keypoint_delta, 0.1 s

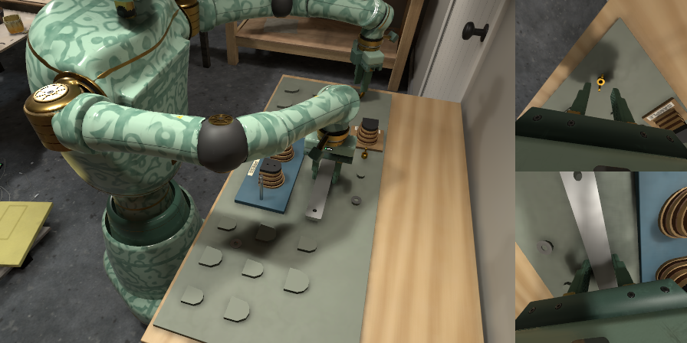R 162 657 654, 0 100 0, -95 0 31, 38. L 313 624 1017, 0 100 0, 24 0 -97, 37. Base. Camera 686, 0 70 71, 100 0 0

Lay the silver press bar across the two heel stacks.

R500500500483500505517500494 L500500500 B500500500
